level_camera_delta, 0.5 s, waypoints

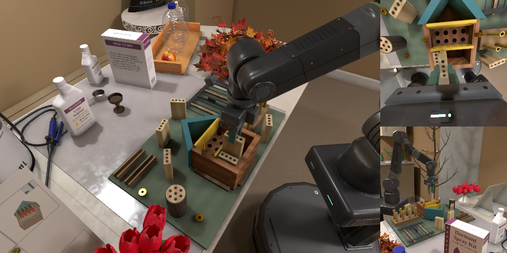R 111 479 416, 0 100 0, 56 0 83, 20. Camera 671, -2 73 69, 100 2 0

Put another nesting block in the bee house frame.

R498556498500501500480
